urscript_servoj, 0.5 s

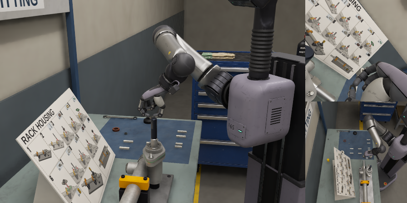R joints 142 41 68 131 -83 -99 124, 380 -106 201, 0 -1 -100, 70 -71 1, 4, tips 14 26 91, 15 49 92, 5 37 55, -8 35 49. Torso joints 734. Base. Camera 782 759 572, -41 -86 -31, -90 43 -1
servoj([2.4765, 0.7149, 1.1784, 2.2862, -1.4416, -1.7352, 2.1621])
rq_move(241)
set_thumb([0.014, 0.026, 0.091])
set_index([0.015, 0.049, 0.092])
set_middle([0.005, 0.037, 0.055])
set_ring([-0.008, 0.035, 0.049])
set_torso([0.734])
set_base([0.000, 0.000, 0.0000])

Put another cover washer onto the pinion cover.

servoj([2.4166, 0.4864, 1.1545, 2.2198, -1.4257, -1.6337, 2.3209])
rq_move(255)
set_thumb([0.015, 0.030, 0.089])
set_index([0.016, 0.044, 0.090])
set_middle([0.005, 0.037, 0.054])
set_ring([-0.008, 0.035, 0.048])
set_base([0.000, 0.000, 0.0004])
